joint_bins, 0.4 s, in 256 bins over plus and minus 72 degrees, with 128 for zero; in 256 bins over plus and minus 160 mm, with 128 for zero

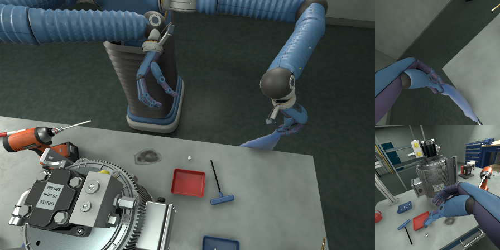R joints 119 5 -93 120 -135 101 -5, 589 267 306, 55 61 -57, 74 -67 0, 50, tips 15 9 144, 23 74 142, 6 74 142, -10 75 137. L joints 128 86 -109 113 58 -105 107, 598 680 190, 7 -1 -100, -8 -100 0, 0, tips 6 -38 142, 18 -45 143, 7 -50 147, -10 -42 138. Torso joints 204. Camera 955 380 837, -46 -5 -88, -13 99 1

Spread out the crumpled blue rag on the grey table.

129 128 128 128 128 128 128 110 128 128 128 128 128 128 128 128 128 128 128 128 127 115 118 113 132 135 130 0 128 128 128 128 128 128 128 128 128 128 128 128 126
